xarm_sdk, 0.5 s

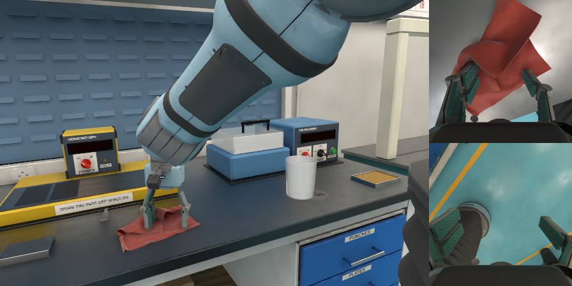R 521 -387 200, 0 0 -100, 0 -100 0, 120. L 353 581 18, -1 3 -100, 23 -97 -3, 74. Camera -171 233 339, 90 37 -21, 37 -93 -4
right.set_servo_cartesian([520.8, -387.4, 200.4, -180.0, 0.0, 0.0])
right.set_gripper_position(850)
left.set_servo_cartesian([353.3, 580.7, 17.7, -178.1, 0.2, 13.5])
left.set_gripper_position(524)

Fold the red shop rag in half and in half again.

right.set_servo_cartesian([521.0, -387.2, 200.3, -180.0, 0.0, 0.0])
left.set_servo_cartesian([353.3, 581.8, 52.3, -177.8, 0.2, 13.3])
